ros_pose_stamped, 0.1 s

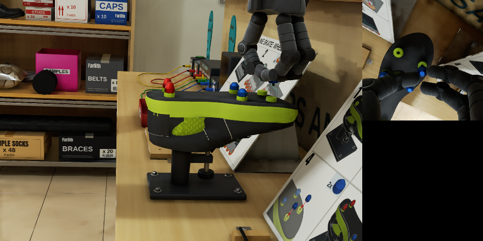R 744 -174 225, 4 -2 -100, 45 -89 4, 5, tips 0 -16 160, 15 15 160, -15 7 158. Base. Camera 473 -968 359, 14 96 -26, 99 -13 7
pose: {position: {x: 0.7442, y: -0.1737, z: 0.2246}, orientation: {x: 0.973, y: 0.231, z: 0.018, w: 0.014}}
gripper: {position: 0.0051}
thumb: {thumb_x: 0.0000, thumb_y: -0.0165, thumb_z: 0.1600}
index: {index_x: 0.0152, index_y: 0.0154, index_z: 0.1600}
middle: {middle_x: -0.0152, middle_y: 0.0069, middle_z: 0.1584}
base: {forward: 0.0000, left: 0.0000, turn_left: 0.000}

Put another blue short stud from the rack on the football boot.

pose: {position: {x: 0.7442, y: -0.1732, z: 0.2221}, orientation: {x: 0.973, y: 0.229, z: 0.012, w: 0.007}}
gripper: {position: 0.0000}
thumb: {thumb_x: 0.0000, thumb_y: -0.0122, thumb_z: 0.1578}
index: {index_x: 0.0152, index_y: 0.0089, index_z: 0.1567}
middle: {middle_x: -0.0152, middle_y: 0.0073, middle_z: 0.1580}
